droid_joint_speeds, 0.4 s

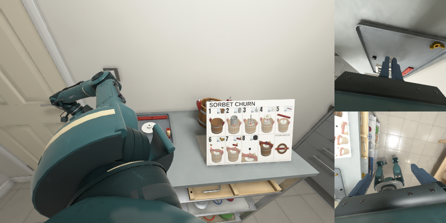R joints 111 31 -66 107 -60 115 -93, 336 -104 376, 0 0 -100, 0 -100 0, 110. L joints 133 84 73 60 -100 -103 12, -53 681 86, 49 -24 -84, 44 90 0, 8. Torso joints 457. Base. Head 62 35. Camera 70 79 513, 39 73 -57, 88 -47 0

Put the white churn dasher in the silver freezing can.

[0.00, 0.00, 0.00, 0.00, 0.00, 0.00, 0.00, 0.00, -0.21, -1.03, 0.30, 0.84, -0.57, 0.37, -0.55, 1.00, 0.000, 0.000, 0.000, 0.000, 0.00, 0.00]
